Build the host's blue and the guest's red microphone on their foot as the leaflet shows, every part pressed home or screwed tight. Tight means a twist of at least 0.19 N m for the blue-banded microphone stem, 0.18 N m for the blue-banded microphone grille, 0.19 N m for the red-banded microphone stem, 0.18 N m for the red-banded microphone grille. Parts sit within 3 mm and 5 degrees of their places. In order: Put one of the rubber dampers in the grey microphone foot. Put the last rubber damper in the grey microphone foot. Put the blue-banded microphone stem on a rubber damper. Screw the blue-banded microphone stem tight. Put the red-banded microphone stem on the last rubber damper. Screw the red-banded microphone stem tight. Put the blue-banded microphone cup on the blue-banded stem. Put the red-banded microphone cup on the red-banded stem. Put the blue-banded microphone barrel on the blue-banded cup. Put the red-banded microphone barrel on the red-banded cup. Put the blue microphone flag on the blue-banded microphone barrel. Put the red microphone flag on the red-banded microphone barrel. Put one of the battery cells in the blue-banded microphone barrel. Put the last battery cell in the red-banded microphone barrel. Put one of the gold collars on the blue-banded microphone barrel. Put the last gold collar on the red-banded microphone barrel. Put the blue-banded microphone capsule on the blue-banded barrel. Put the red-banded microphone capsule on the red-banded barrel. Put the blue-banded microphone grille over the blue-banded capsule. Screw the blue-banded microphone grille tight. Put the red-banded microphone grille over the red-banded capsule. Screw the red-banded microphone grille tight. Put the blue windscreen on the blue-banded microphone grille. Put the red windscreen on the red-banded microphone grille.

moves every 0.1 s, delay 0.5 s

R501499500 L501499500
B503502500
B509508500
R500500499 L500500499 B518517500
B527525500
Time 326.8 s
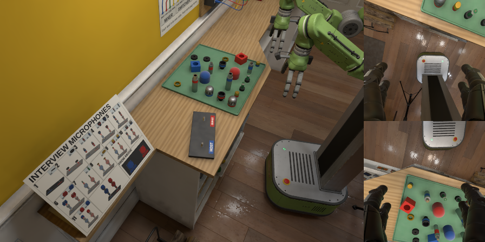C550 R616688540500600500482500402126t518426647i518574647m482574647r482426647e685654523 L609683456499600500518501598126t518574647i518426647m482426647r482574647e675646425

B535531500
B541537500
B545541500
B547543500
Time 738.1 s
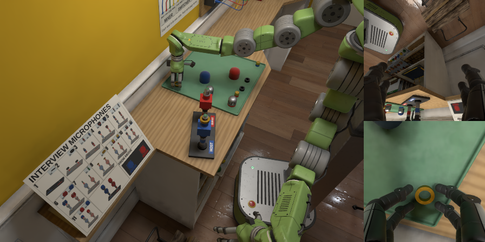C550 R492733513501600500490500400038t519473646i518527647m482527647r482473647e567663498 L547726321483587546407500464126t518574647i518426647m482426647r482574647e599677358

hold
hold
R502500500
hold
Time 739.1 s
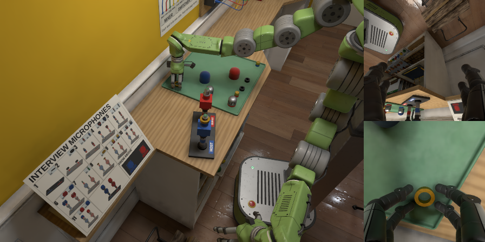C550 R492734513501600500490500400038t519473646i518527647m482527647r482473647e566663498 L547726321483587546407500464126t518574647i518426647m482426647r482574647e599677358

hold
Rr500500501
Rt500503501i500495500m500496500r500503501
R501500500t500504501i500494500m500495500r500504501
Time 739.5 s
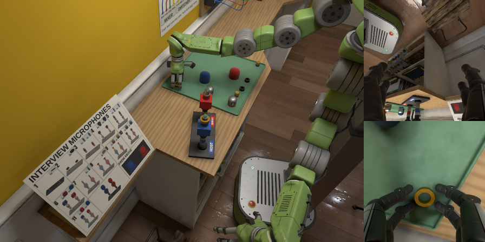C550 R492734513501600500490500400038t519473646i518527647m482527647r482473646e567663498 L546726321483587546407500464126t518574647i518426647m482426647r482574647e599677358

Rt500505500m500494500r500505500
Rt500506500i500494500m500494500r500506500
Rt500506500i500494500m500494500r500506500
Rt500506500i500494500m500494500r500506500
Rt500506500i500494500m500494500r500506500
Rt500501500i500494500m500499500r500506500
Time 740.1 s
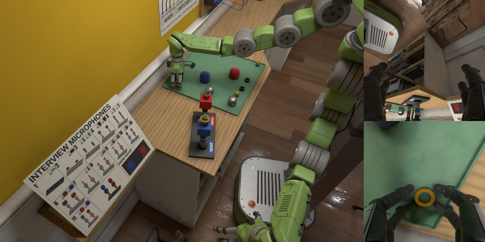C550 R492734513501600500490500400031t519476647i518523647m482523647r482475647e566663498 L547726321483587546407500464126t518574647i518426647m482426647r482574647e599677358

Rt500505498i500494498m500494498r500506498
Rt500510495i500487494m500486494r500513494
Rt500515493i500480490m500479490r500519491
Rm500480491r500519491
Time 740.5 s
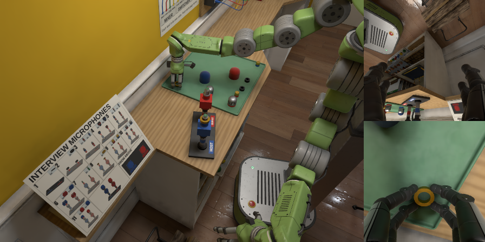C550 R492734513501600500490500400018t519483647i518517647m482517647r482481647e566663498 L547726321483587546407500464126t518574647i518426647m482426647r482574647e599677358

Rt499511495r500519492
Rm500483493
hold
hold
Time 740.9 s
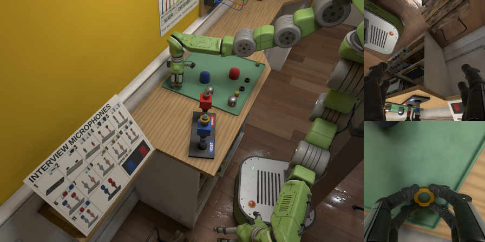C550 R492735513501600500490500400013t519486646i518515646m482515646r482484646e566663498 L547726321483587546407500464126t518574647i518426647m482426647r482574647e599677358

hold
hold
hold
hold
R501498500 L501498501
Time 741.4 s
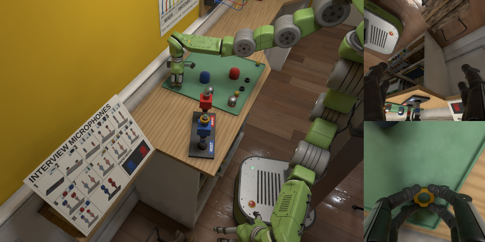C550 R492735513501600500490500400011t519487645i518514646m482513646r482484646e566663498 L547726321483587546407500464126t518574647i518426647m482426647r482574647e599677358

R501494500e500495500 L501494501e499495500
R501487500e500487500 L501487501e499488500
R502480501e500481500 L502480500e499482500
R502475501e500479500 L502475500e499477500
R502475501e500479500 L501475501e499477500
R502478500e499478500 L501477501e499479500
R501478500e499477500 L501478501e499480500
R501478500e499477500 L501478501e499480500
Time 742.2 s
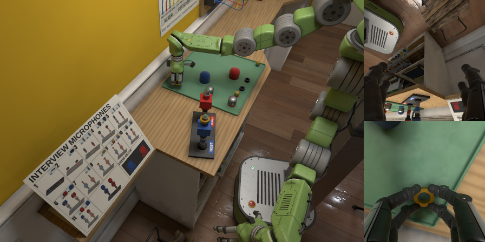C550 R492731513501600500490500400011t519487645i518514646m482513646r482484646e567659498 L546722321483587546407500464126t518574647i518426647m482426647r482574647e599672358

R501478501e499477500 L501478501e499479500
R502480501e499478500 L502480501e499480500
R502479501e499478500 L502479500e499480500
R502479500e500478500 L502479500e499480500
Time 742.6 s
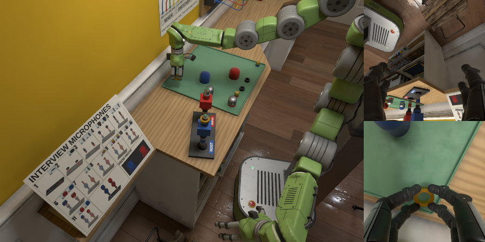C550 R492721513501600500490500400011t519487645i518514646m482513646r482484646e567650498 L546712321483587546407500464126t518574647i518426647m482426647r482574647e599662358

R501480500e499477500 L501480501e499481500
R501486500e498478500 L501486501e499485500
R502493501t499510496i501481491m501483492r501519492 L501493501
R502498501
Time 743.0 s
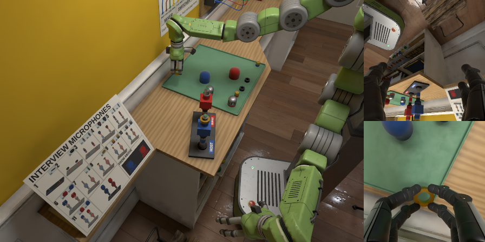C550 R492712513501600500490500400011t519487645i518514646m482513646r482484646e567641498 L547703321483587546407501464126t518574647i518426647m482426647r482574647e599653358

hold
hold
hold
R503497497
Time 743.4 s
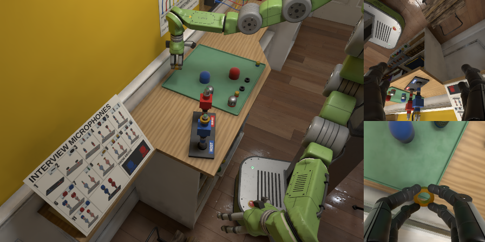C550 R492705513501600500490500400011t519487645i518514646m482513646r482484646e566633498 L547696321483587546407501464126t518574647i518426647m482426647r482574647e599647358

R506494493
R508492488
R510490484
R512487478
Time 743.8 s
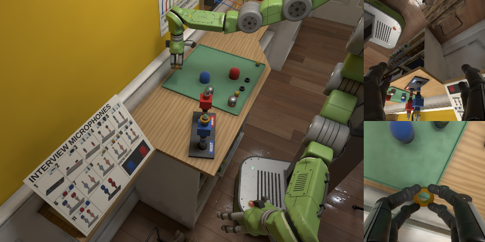C550 R492705513501600500490500400011t519487645i518514646m482513646r482484646e567634498 L546696321483587546407501464126t518574647i518426647m482426647r482574647e599647358

R515484474
R517481469
R519479465
R520479463
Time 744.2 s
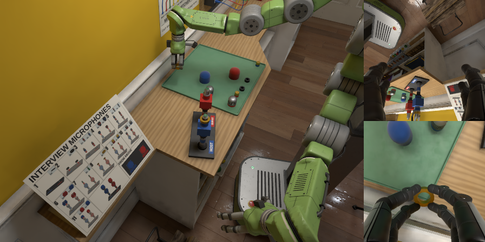C550 R494703509500600500490500400011t519487645i518514646m482513646r482484646e570638495 L547696321483587546407500464126t518574647i518426647m482426647r482574647e599647358

R519479463
R519479464
R519480464
R519480464
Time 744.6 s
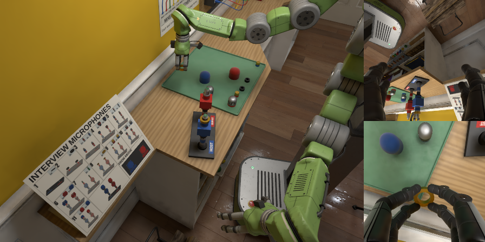C550 R500695497500600500490500400011t519487645i518514646m482513646r482484646e577643489 L547696321483587546407501464126t518574647i518426647m482426647r482574647e599647358

R520480463e511489485 Le500501500
R520481462
R521485461 L501498500
R521491462t499509497i501481492m501483493r501519492
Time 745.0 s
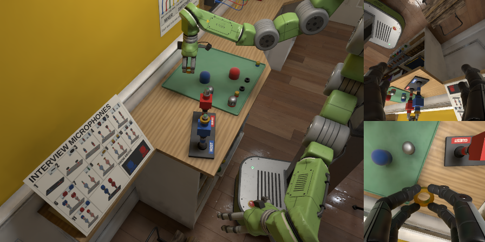C550 R508686481500600500490500400011t519487645i518514646m482513646r482484646e583645482 L547696321483587546407501464126t518574647i518426647m482426647r482574647e599647358

R519494465i501481492m501483493r501519492
R517500471i501481492m501483493r501519492
R513506478i501481491m501484492r501519491
R508511487i501481491m501484493r501519492
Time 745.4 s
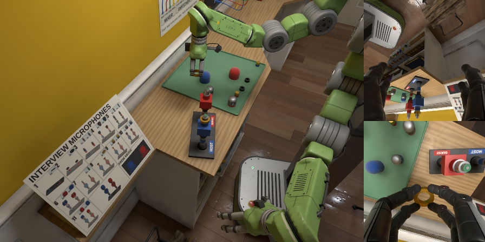C550 R516678464500600500490500400011t519487645i518514646m482513646r482484646e589642475 L547696321483587546407501464126t518574647i518426647m482426647r482574647e599647358

R504513495i501481491m501484493r501519492
R501510500i501481491m501484493r501519492
R501506501i501481491m501484493r501519491
Ri501481491m501484493r501519491
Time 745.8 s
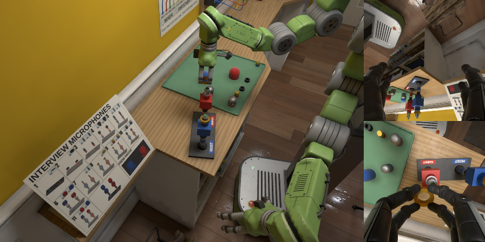C550 R524677450500600500490500400011t519487646i518514646m482513646r482484646e593643471 L546696321483587546407500464126t518574647i518426647m482426647r482574647e599647358

Ri501481491m501484493r501519491
Ri501481491m501484493r501519492
Ri501481491m501484493r501519492
Ri501481491m502484493r501519492
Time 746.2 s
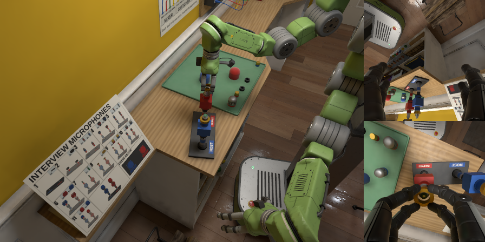C550 R525682448501600500490500400011t519487646i518513646m482513646r482484646e594646471 L546696321483587546407500464126t518574647i518426647m482426647r482574647e599647358

R501500501i502481491m502484493r502519492
R501501500i502481491m502484493r502519492
R501502500i502481491m502484493r502519492
Ri502481491m502484493r502519492e501498500
R501501501i502481491m502484493r502519492
Rt498510496i502481491m502484493r502519492
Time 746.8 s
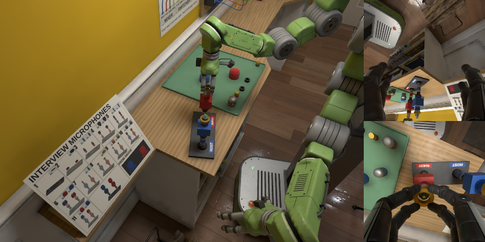C550 R525682448501600500490500400011t519487646i518513646m482513646r482484646e594646471 L546696321483587546407500464126t518574647i518426647m482426647r482574647e599647358

R501501501i502481491m502484493r502519492
R501501501i502481491m502484493r502519492
Rt499510496i502481491m502484493r502519492e503496500
R502501501i502481491m502484493r502519492
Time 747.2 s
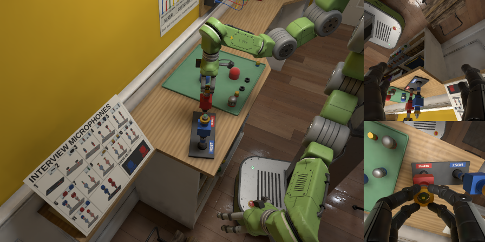C550 R525683447501600500490500400011t519487646i518513646m482513646r482484646e594646471 L546696321483587546407501464126t518574647i518426647m482426647r482574647e599647358

R502501501i502481491m502484493r502519492
R502502501i502481491m502484493r502519492
R501503501i502481491m502484493r502519492
R501504501i502481491m502484493r502519492
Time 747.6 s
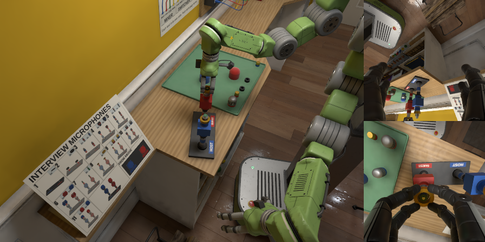C550 R525684448501600500490500400011t519487646i518513646m482513646r482484646e594646471 L546696321483587546407500464126t518574647i518426647m482426647r482574647e599647358

R501504501i502481491m502484493r502519492
R501504501i502481491m502484493r502519492
R501503500i502481491m502484493r502519492
R501502500i502481491m502484493r502519492
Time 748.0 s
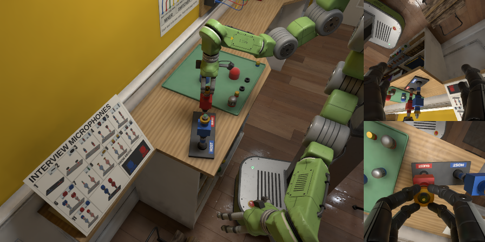C550 R525685448501600500490500400011t519487646i518513646m482513646r482484646e594646471 L546696321483587546407500464126t518574647i518426647m482426647r482574647e599647358

R501502501i502481491m502484493r502519492
R501502501i502481491m502484493r502519492
Ri502481491m502484493r502519492
R502501500i502481491m502484493r502519492
